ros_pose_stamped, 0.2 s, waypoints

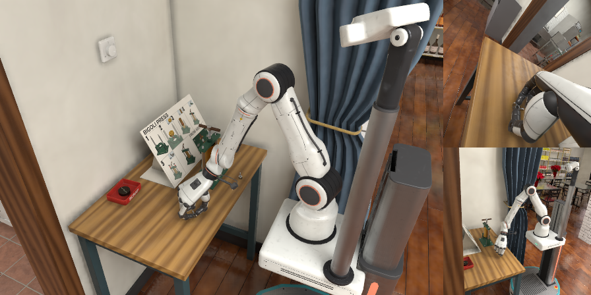R 526 12 848, 12 -6 -99, 52 85 1, 2, tips 25 48 153, 26 81 155, 9 61 97, -14 57 87, -30 57 78. Base. Camera -30 911 1889, 36 -75 -55, -90 -43 0
pose: {position: {x: 0.5261, y: 0.0116, z: 0.8481}, orientation: {x: 0.271, y: 0.960, z: -0.012, w: 0.064}}
gripper: {position: 0.0021}
thumb: {thumb_x: 0.0247, thumb_y: 0.0479, thumb_z: 0.1533}
index: {index_x: 0.0259, index_y: 0.0811, index_z: 0.1554}
middle: {middle_x: 0.0094, middle_y: 0.0614, middle_z: 0.0971}
ring: {ring_x: -0.0138, ring_y: 0.0574, ring_z: 0.0868}
little: {little_x: -0.0298, little_y: 0.0568, little_z: 0.0783}
base: {forward: 0.0000, left: 0.0000, turn_left: 0.000}

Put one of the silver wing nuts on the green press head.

pose: {position: {x: 0.5269, y: 0.0117, z: 0.8494}, orientation: {x: 0.272, y: 0.960, z: -0.012, w: 0.064}}
gripper: {position: 0.0000}
thumb: {thumb_x: 0.0256, thumb_y: 0.0552, thumb_z: 0.1503}
index: {index_x: 0.0269, index_y: 0.0731, index_z: 0.1534}
middle: {middle_x: 0.0094, middle_y: 0.0614, middle_z: 0.0931}
ring: {ring_x: -0.0138, ring_y: 0.0584, ring_z: 0.0828}
little: {little_x: -0.0298, little_y: 0.0578, little_z: 0.0753}
